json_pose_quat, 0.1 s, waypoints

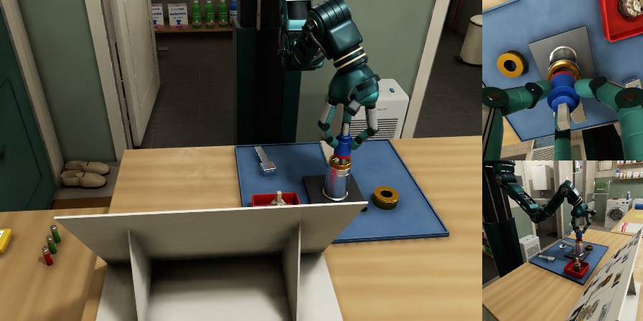R 617 2 1051, 0 0 -100, -78 -62 0, 29, tips 0 -22 152, 20 12 152, -21 12 152. Base. Camera 1336 -332 1546, -80 13 -58, 16 99 0
{"arm": {"position": [0.617, 0.002, 1.051], "rotation": [0.001, 0.901, -0.433, 0.003], "gripper": 0.029, "thumb": [0.000, -0.022, 0.152], "index": [0.020, 0.012, 0.152], "middle": [-0.021, 0.012, 0.152]}, "base": [0.000, 0.000, 0.000]}

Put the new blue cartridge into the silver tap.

{"arm": {"position": [0.616, 0.002, 1.048], "rotation": [0.000, 0.899, -0.438, 0.000], "gripper": 0.014, "thumb": [0.000, -0.009, 0.147], "index": [0.006, 0.004, 0.145], "middle": [-0.007, 0.004, 0.146]}}
